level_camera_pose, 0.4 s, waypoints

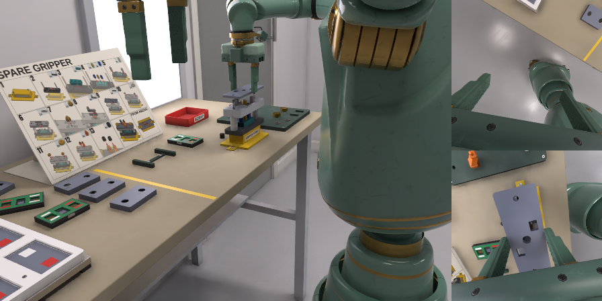R 41 253 1168, 0 100 1, 86 0 -51, 55. L -84 77 532, 0 100 0, 26 0 97, 110. Base. Camera 400, -1 35 94, 100 4 0
R510563542500600501586500449055 L479519383500600500526500597110 B500500500

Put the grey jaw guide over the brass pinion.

R511565542500600501586500449047
